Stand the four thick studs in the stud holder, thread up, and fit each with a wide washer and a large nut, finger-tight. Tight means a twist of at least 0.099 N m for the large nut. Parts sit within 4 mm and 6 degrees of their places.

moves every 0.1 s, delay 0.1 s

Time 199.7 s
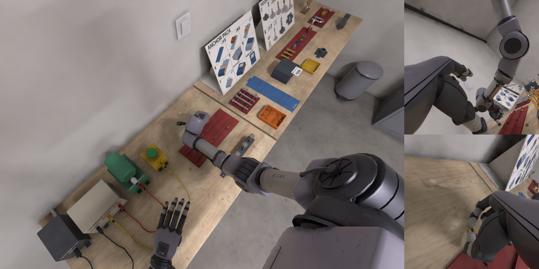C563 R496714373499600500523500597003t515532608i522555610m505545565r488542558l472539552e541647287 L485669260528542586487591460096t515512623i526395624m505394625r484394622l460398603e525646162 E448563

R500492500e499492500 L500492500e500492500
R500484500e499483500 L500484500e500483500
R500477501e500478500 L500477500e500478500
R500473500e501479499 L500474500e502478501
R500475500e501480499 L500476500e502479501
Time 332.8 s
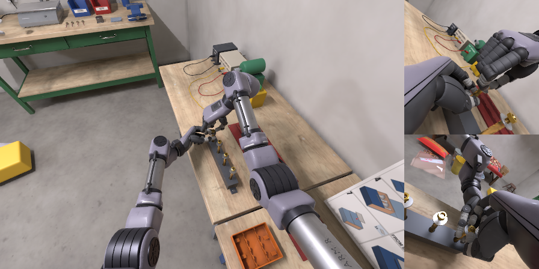C552 R516639361500600500402500480005t515532609i522560609m505543574r489540566l473537559e550604292 L516645361599516504504500400003t515462624i521445624m505444624r488457555l472460551e470615257 E484552

Rt500498500i499495500
Rt501501499i500498499
Rt501506497i500495496m500500497r500500497l500501498
Rt501509496i499494495l500500497
R501500500500513500500t501505498i500497497m500500497r500500497
R501500501500534500500t501505499i500495498m500500497r500500497l500500498
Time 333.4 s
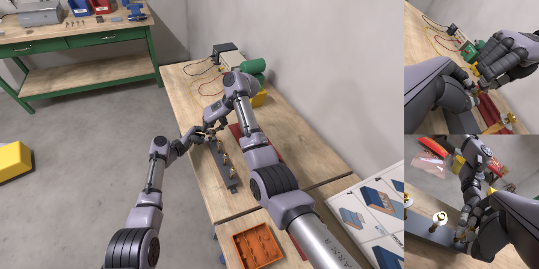C552 R516639361500600500402500480002t515533608i522556609m505543572r489540564l473538557e549605292 L516645361599516504504500400003t515462624i521445624m505444624r488457555l472460551e470615257 E484552

R500500499500547500500t501505498i499494497m500500497r500500497l500500498
R500501498500551500500t501506498i499492497m500500497l500500498
R500501498500553500500t501507497i499492495m500500497r500501497l500500498
R500501498500553500500t501508497i499491495m500500497l500501498
R500501498500553500500t502508496m500500497r500501497l500501498 L498501499
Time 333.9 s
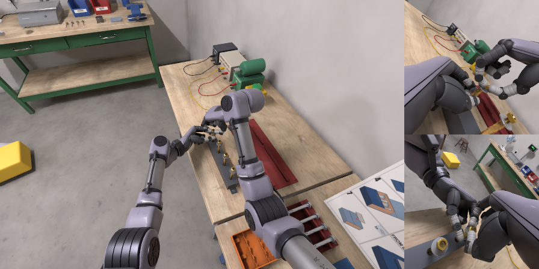C552 R517639361500600499419500558000t515535608i522555609m505543568r489540560l473538554e547625278 L517645361599516504504500400003t515461624i521444625m505443624r488457555l472460551e470615257 E484552

R500500499500553499500t502508497i499492496m500500497l500501498
R500500499500553499500t502508497i499492496m500501498r500501498
R500500499500553499500m500501498l500501499
R501500499500553498500t502509497i499492496m500501499r500501499
R501500500500553498500
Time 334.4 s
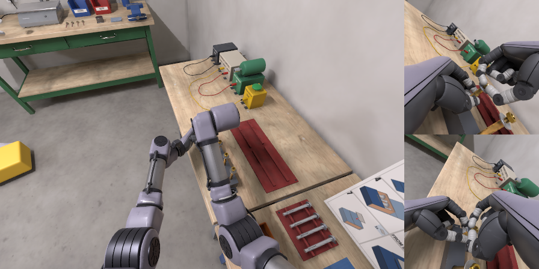C552 R516639360499600499506501600000t515537607i521552608m505544564r488542556l473539552e529627266 L517645361599516503503500400003t515461624i521444625m505443624r488457555l472460551e470615257 E484552

R500499500500553499500t501507497i499493497l500501499
R501499499500554499500t501507497r500501500
R500499499500549499500i499493497
R500499499500545500500t501507497i499493496 Lt505466482i499514494m500519489
R501499498500541500500t501508497i499492496
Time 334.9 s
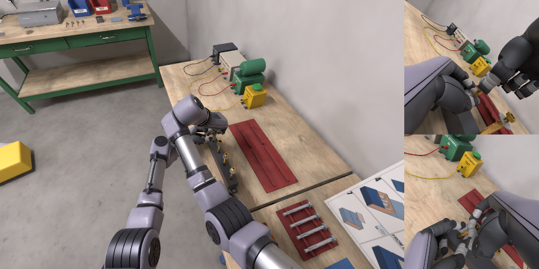C552 R516639361500600500586500551000t516541607i521549608m505545563r488543556l472540550e522612274 L517645361599516503503500400003t515462624i521445624m505444624r488457555l472460551e470615257 E484552

R501499497499525500500t501508496i499492495
R501500497499509500500t501509496i499491495
R501500496t501510495i499491494
hold
Ri499491493
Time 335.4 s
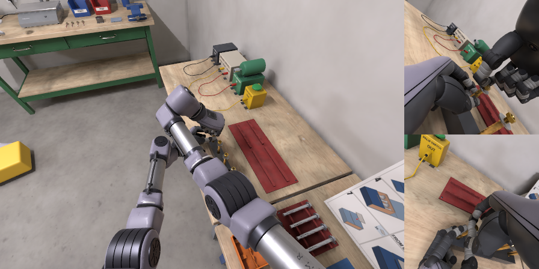C552 R516638361501600501599499513000t516541608i521548609m505545563r488543556l472540550e522597282 L517645361599516503503500400002t515462624i521446624m505444624r488457555l472460551e470615256 E484552

Rt501511494
R502501496t501506496i500496495m500500502r500499502l500499502
R504501495t500495499i501508499m500500506r500499505l500499504
R504501495t500487500i502518501m500499510r500497508l501497506
R503501495499498500500t499485501i502519501m500499509r500499506l501498506
R502501498499483501500t499487501i502517500r500499505l500499505
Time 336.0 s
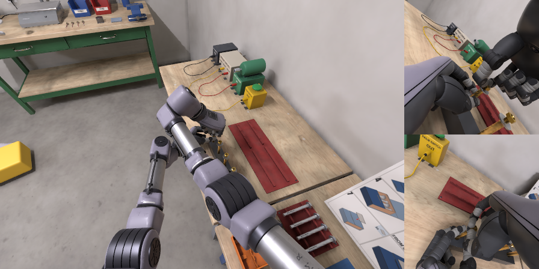C552 R517638360501600501599499514003t516533608i522558610m505544571r489541562l473538555e522599281 L517645361599516504504500400002t515461624i521446624m505444624r488457555l472460551e470615256 E484552

R499501500499465501500t500494500i501507499r500499503
R499501499499454500500t500499500i500501500r500499502
R500501499500450500500i500497501l500500501
R501501500501449500500
R500501501500447500500
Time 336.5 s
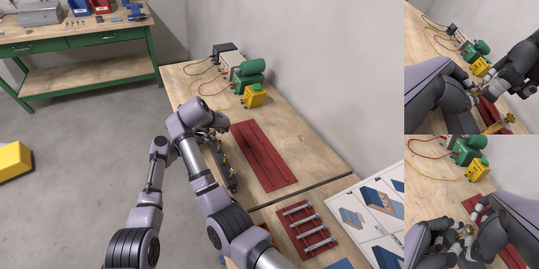C552 R517639360500600500564500577015t515526609i523567610m505543574r489540566l473538559e523618270 L517645361599516504504500400001t515461624i521446624m505444624r488457555l472460551e470615257 E484552

R500501501500447500500
R499500501500448501500
R498500501500448501500
R498500502500448501500
R498500501500446501500
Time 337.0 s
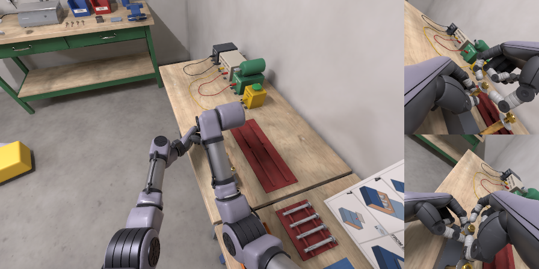C552 R517639361501600500471500596014t515526609i523566610m505543574r489540566l473538560e533628268 L517645361599516504504500400001t515461624i521446624m505444624r488457555l472460551e470615257 E484552

R498499500499447501500
R498499500499462501500
R499499500499482502500
hold
hold
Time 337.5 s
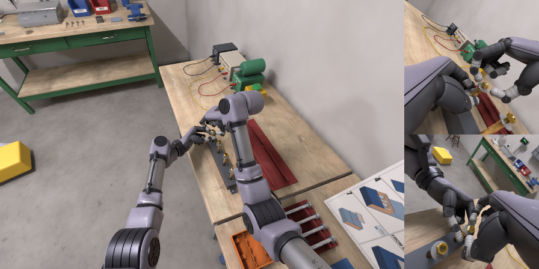C552 R517638361500600500418500558014t515526609i523566610m505543574r489540566l473538560e547625278 L517645361599516504504500400001t515460624i521446624m505444624r488457555l472460551e470615257 E484552

hold
R499501500500500500500
R499501500500497500500
R498500500500484500500
R498500500500472500500
R498499501500467500500
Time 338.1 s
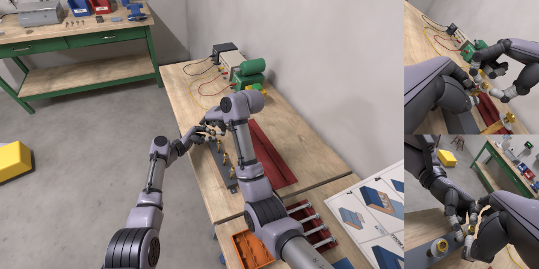C552 R517639361500600500413500549014t515526609i523566610m505543574r489540566l473538560e548623280 L517645361599516504504500400001t515460624i521446624m505444624r488457555l472460551e470615257 E484552

R498500501500469500500
R498499500500481501500
R499500500
R499501499
hold
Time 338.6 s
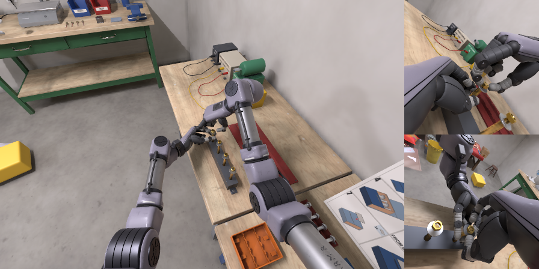C552 R516639362500600500400500509014t515526609i523566610m505543574r489540566l473538560e550614287 L517645361599516504504500400001t515460624i521446624m505444624r488457555l472460551e470615257 E484552

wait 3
R498500500
hold
hold
Rt500499500i500499500
Rt500502500i500496500
Rt500504500i499494500
Rt500505500
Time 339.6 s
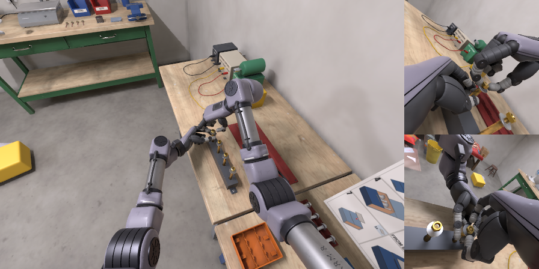C552 R516638362499600500400499510014t515526609i523565610m505543574r489540566l473538560e550614287 L517645361599516504504500400001t515460624i521446624m505444624r488457555l472460551e470615257 E484552

Ri499494500
Rt500503499i499494499
Ri499494499
Rt500503500i500494500
Rt500503500i500500499
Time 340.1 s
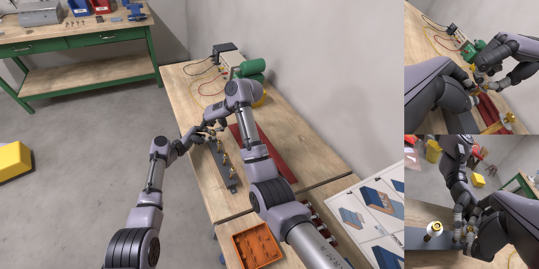C552 R516638362499600500400499510003t515531608i522556610m505543574r489540566l473538560e550614287 L517645361599516504504500400001t515460624i521446624m505444624r488457555l472460551e470615257 E484552

R500501499500512499500t500501499i500498498
R501501499500531499500t501504497i500495496m500500497r500500497l500500498
R501501498500544500500t501507496i499491495
R501501498500548501500m500500497r500500497l500500497
R501500498500546500500t501507498i499491496m500500497r500500497
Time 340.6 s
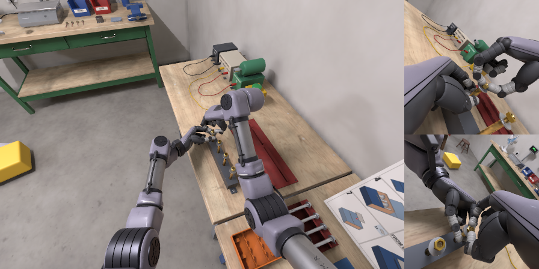C552 R517639362500600500417500556001t515533607i522556609m505544571r489540563l473538558e548623280 L517645361599516503503500400001t515460624i521446624m505443624r488457555l472460551e470615257 E484552

R500500498500547499500t502507498m500500497r500500497l500500498
R500500498500548499500m500500497l500500498
R500501498500548499500i499491495m500500497r500500497l500500498
R499501497500547499500
R499501497500548499500m500500497r500501497l500501498
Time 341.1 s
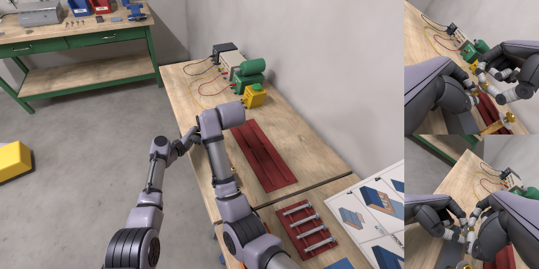C552 R517639361499600500491500600001t514534608i522555610m505544567r489540559l473538555e534628268 L517645361599516503503500400001t515460624i521446624m505444624r488457555l472460551e470615257 E484552

R498501497500548499500
R497501497500546499500m500500497l500501498
R496501497500548499500m500501498r500501499l500501498
R496501497499547499500
R496501497499547499500
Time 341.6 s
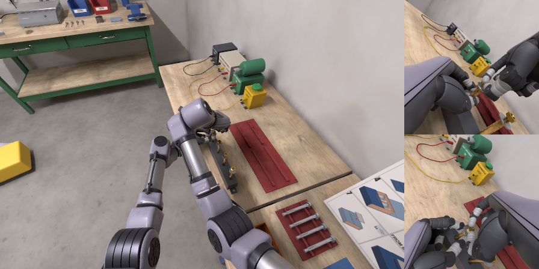C552 R517639360499600501573500568001t515534608i522556610m505544563r488541557l472539552e523620269 L517645361599516503503500400000t515460624i521446624m505444624r488457555l472460551e470615257 E484552

R495501498499546500500r500501499l500501499
R496501498499535500500 Lt506468484i499512495
R497501497499516499500
R497501497499504500500
hold
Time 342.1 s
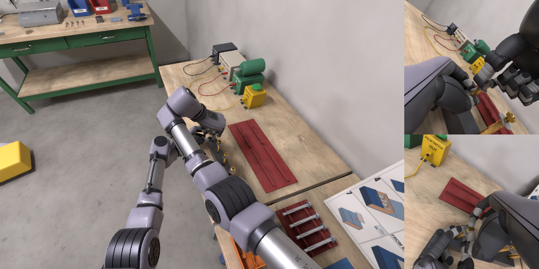C552 R517639360501600501599499516001t515534608i522556610m505545563r488543556l472540551e522601280 L517645361599516503503500400000t515460624i521446624m505444624r488457555l472460551e470615257 E484552

hold
Rt501503499i499495498
Rt499500500i500499500
Rt500499500i500501500
hold
Rt501499500i500500499
Rt500498500i500500499
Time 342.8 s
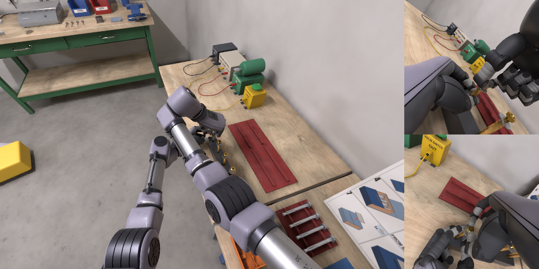C552 R517639360500600501599500516003t515533608i522558610m505545563r488543556l472540551e522601280 L517645361599516503503500400000t515460624i521446624m505444624r488457555l472460551e470615257 E484552

Rt500495500i500504500m500500501r500500501
Rt500492500i501510499m500499505r500498505l500499504
Rt501495500i501510499m500498507r500499505l501497505
Rt501498500i501506499m500499507r500499505l501498506
R499500500i500501500m500500506r500499506l500499505
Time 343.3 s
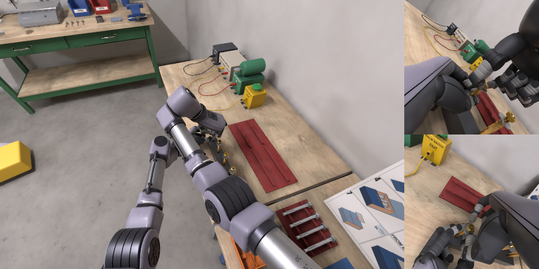C552 R516639360500600500599500517014t515526608i523568609m505543569r488541560l473538555e522601280 L517645361599516504504500400000t515460624i521446624m505443624r488457555l472460551e470615257 E484552

Ri500498500m500501504
R499500501500490500500l500500502
R500500501500472500500
R501501499500459500500m500500501r500500501
R501501499500454500500
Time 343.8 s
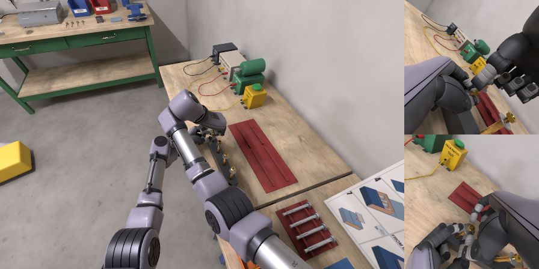C552 R516639360500600500590500543014t516526608i523566609m505544574r489540565l473538559e522608277 L517645361599516503503500400000t515459624i521446624m505443624r488457555l472460551e470615257 E484552

R500500500500453500500 Lt506469484i499513494m500520488
R500500501500453500500
R501501501501453500500
R500500501501453500500
R499500501500453500500
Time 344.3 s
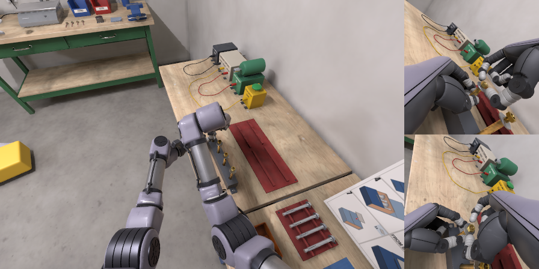C552 R517639360500600500523500597013t516527608i523566609m505544574r489540566l473538559e526625266 L517645361599516503503500400000t515459624i521446624m505443624r488457555l472460551e470615257 E484552

R499500501500452500500
R499500501500453500500
R498500501499452501500
R498500502499452501500
R498500501499452501500
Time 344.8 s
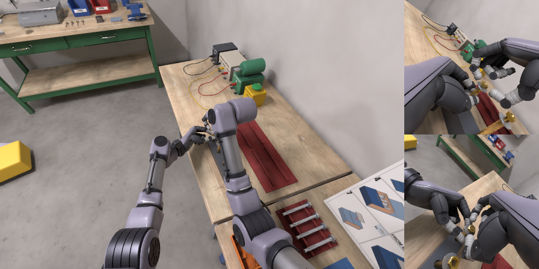C552 R517639361501600501438500578013t516527608i523566609m505544574r489540566l473538559e540628272 L517645361599516504504500400000t515459624i521446624m505443624r488457555l472460551e470615257 E484552

R498500500499452501500
R498499500499453501500
R498499500499454501500
R498500500499455500500
R498500499499462500500
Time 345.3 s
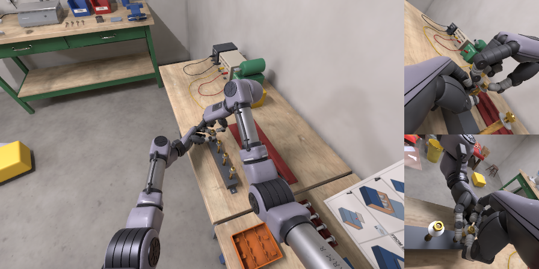C552 R516639362500600501400500500013t516527608i523566609m505544574r489540566l473538559e550614287 L517645361599516504504500400000t515459624i521446624m505444624r488457555l472460551e470615257 E484552

R498499498499478501500
hold
hold
hold
hold
R498500500
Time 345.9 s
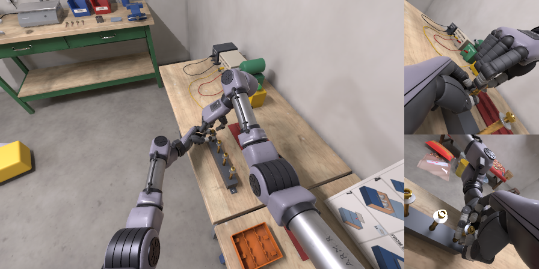C552 R516639361500600500404500473013t516527608i523566609m505544574r489540566l473538559e549601293 L517645361599516504504500400000t515459623i521446624m505444624r488457555l472460551e470615257 E484552

R497501501
hold
R498500500
hold
hold
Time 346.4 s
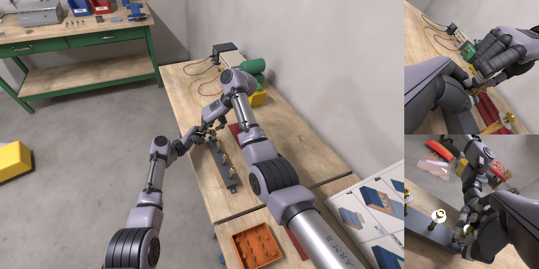C552 R515639362500600500404500473013t516527608i523566609m505544574r489540566l473538559e548600293 L517645361599516503504500400000t515459623i521446624m505444624r488457555l472460551e470615257 E484552

Rt500501500i500499500
Rt500504500i500496500
hold
Rt500504500i500496500
Ri500496500
Ri500496500
Rt500502500i500496500
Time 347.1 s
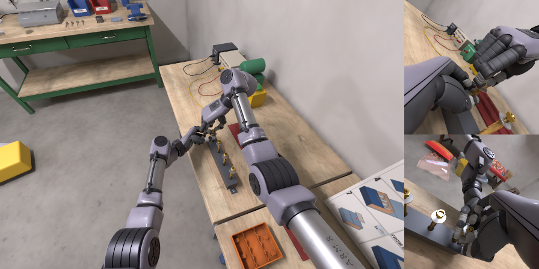C552 R515639362500600500404500473007t516531608i522561609m505544574r489540566l473538559e548600293 L517645361599516503503500400000t515459623i521446624m505444624r488457555l472460551e470615257 E484552

Rt500497500i500496500
Ri500496500
Ri500496500
R499500500500503500500t500502500i500499500
R500500500500517500500t501506498i500497498m500500498r500500499l500500499
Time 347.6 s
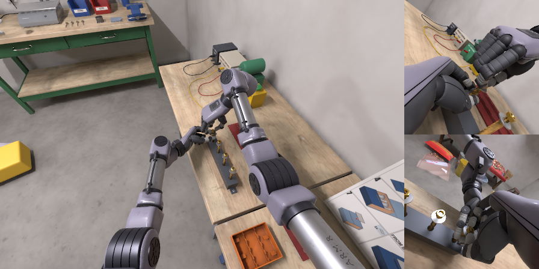C552 R515639362500600500404500473006t516529608i522556609m505544574r489540566l473538559e548600293 L517645361599516503504500400000t515459623i521446624m505444624r488457555l472460551e470615257 E484552

R501501500500533500500t501509497i500495496m500500497r500500497l500500497
R501502499500543500500t501509497i500494496m500500497
R501501499500548500500i500492496m500500497r500500497 Lt506470485m500521488
R501501499500552500500m500500497r500500497l500500498
R501502498500553500500m500500497l500500498
